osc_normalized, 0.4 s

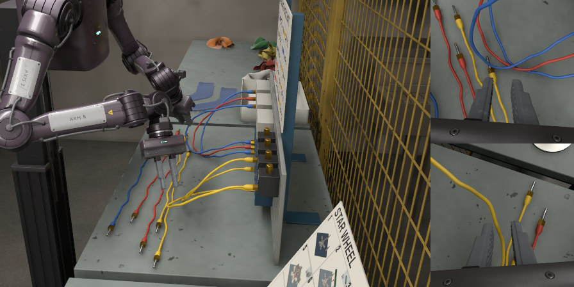R 377 -324 160, 23 -49 -84, -91 -42 0, 20. L 368 123 154, 26 48 -84, 89 -45 2, 21. Base. Camera 545 -1401 771, -4 91 -42, 100 6 2

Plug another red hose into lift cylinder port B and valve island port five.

[-0.311, -0.158, -0.288, 0.000, -0.006, -0.450, 0.63, -0.195, 0.321, -0.261, 0.006, 0.007, 0.444, 0.62, 0.000, 0.000, 0.000]
